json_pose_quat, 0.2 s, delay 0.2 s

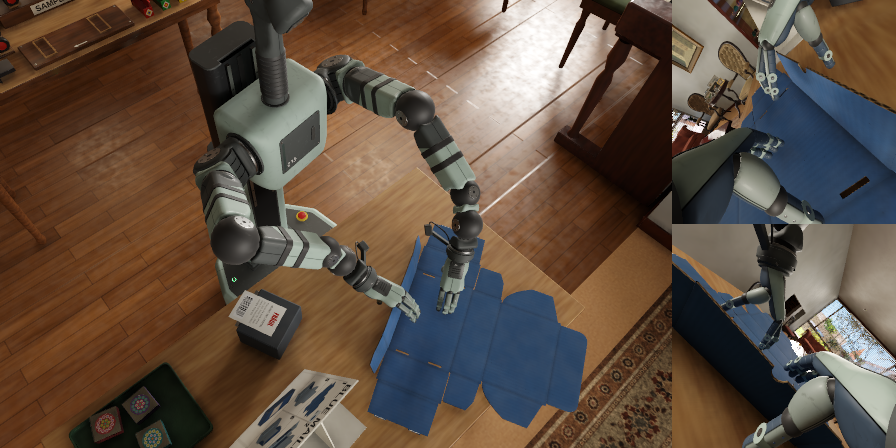R 555 -126 828, 32 9 -94, 91 23 33, 81, tips 13 -11 103, 18 89 104, 4 89 105, -10 90 102. L 612 -7 808, -3 6 -100, -46 89 6, 81, tips 12 10 103, 18 -89 104, 2 -93 105, -11 -90 102. Base. Camera 770 -635 2017, -34 42 -84, 76 65 1
{"right": {"position": [0.555, -0.126, 0.828], "rotation": [0.100, 0.605, 0.779, 0.134], "gripper": 0.081, "thumb": [0.013, -0.011, 0.103], "index": [0.018, 0.089, 0.104], "middle": [0.004, 0.089, 0.105], "ring": [-0.010, 0.090, 0.102]}, "left": {"position": [0.612, -0.007, 0.808], "rotation": [0.005, 0.238, -0.971, -0.030], "gripper": 0.081, "thumb": [0.012, 0.010, 0.103], "index": [0.018, -0.089, 0.104], "middle": [0.002, -0.093, 0.105], "ring": [-0.011, -0.090, 0.102]}, "base": [0.000, 0.000, 0.000]}

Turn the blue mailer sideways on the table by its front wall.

{"right": {"position": [0.553, -0.129, 0.829], "rotation": [0.090, 0.592, 0.791, 0.125], "thumb": [0.013, -0.011, 0.104], "index": [0.018, 0.088, 0.104], "middle": [0.004, 0.090, 0.105]}, "left": {"position": [0.574, 0.009, 0.819], "rotation": [0.005, 0.230, -0.973, -0.013], "thumb": [0.013, 0.010, 0.104], "middle": [0.003, -0.090, 0.105]}, "base": [0.000, 0.000, 0.001]}
